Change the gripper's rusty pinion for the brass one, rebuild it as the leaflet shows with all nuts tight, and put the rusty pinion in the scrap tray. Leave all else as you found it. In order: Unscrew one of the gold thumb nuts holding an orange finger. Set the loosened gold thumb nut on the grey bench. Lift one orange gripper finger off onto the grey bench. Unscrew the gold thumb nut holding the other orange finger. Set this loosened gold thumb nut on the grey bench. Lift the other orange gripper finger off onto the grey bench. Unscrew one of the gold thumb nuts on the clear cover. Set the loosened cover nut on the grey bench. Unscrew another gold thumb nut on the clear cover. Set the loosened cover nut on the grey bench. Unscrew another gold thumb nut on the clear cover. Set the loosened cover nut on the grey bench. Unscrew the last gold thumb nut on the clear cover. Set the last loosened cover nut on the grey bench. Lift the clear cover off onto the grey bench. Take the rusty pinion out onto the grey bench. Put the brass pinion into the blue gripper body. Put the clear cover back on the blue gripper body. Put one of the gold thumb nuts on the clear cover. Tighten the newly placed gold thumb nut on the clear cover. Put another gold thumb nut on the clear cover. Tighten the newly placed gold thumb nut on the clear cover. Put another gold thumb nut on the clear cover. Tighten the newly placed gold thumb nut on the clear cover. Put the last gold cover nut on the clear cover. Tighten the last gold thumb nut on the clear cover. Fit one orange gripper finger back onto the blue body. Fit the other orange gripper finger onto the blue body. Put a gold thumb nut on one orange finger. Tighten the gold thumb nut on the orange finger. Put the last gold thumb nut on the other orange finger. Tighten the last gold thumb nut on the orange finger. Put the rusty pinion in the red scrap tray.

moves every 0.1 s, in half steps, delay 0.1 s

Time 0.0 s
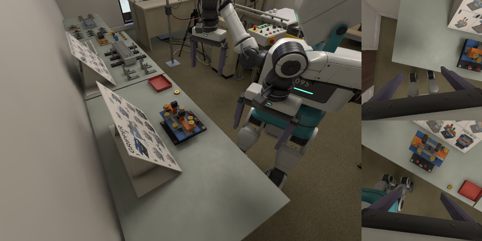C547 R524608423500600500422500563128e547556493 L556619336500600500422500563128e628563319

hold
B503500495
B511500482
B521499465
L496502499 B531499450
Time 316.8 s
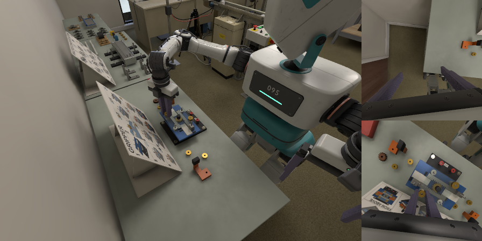C547 R476644391500600500579500439022e497589462 L575617287500600500430500571128e641577265

R500502500500544500500
R500502500500590500500e502492500
R500502500500608500500
R500502500500608500500
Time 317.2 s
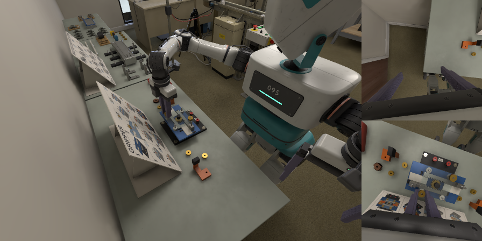C547 R476644391500600500537500407022e497588462 L575617287500600500430500571128e641577265

R500502500500608500500e502492500
R500502500500608500500
R500502500500608500500
R500502500500608500500e504486500
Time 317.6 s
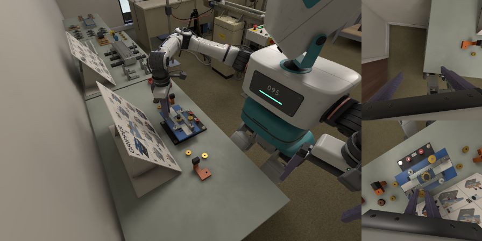C547 R476644391500600500467500406022e497587463 L575617287500600500430500571128e641577265

R500502500500608500500
R500502500500608500500
R500500500500608500500
R500500500500608500500e504488500
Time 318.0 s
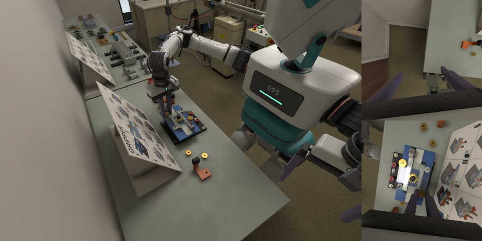C547 R476644391500600500408500460022e498585463 L575617287500600500430500571128e641577265

R500500500500608500500
R500500500500608500500
R500500500500606500500e504490502
R500500500500606500500
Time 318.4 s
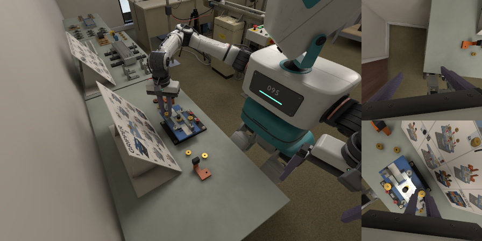C547 R476644391500600500408500539022e499582463 L575617287500600500430500571128e641577265

R500500500500608500500e504488500
R500500500500608500500
R500500500500608500500
R500500500500608500500e506486500
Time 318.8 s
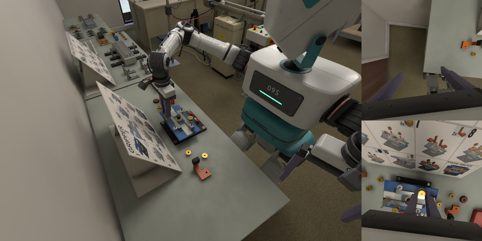C547 R476644391500600500465500594022e499580462 L575617287500600500430500571128e641577265

R500500500500608500500
R500500500500608500500
R500500500500608500500e506484500
R500500500500608500500
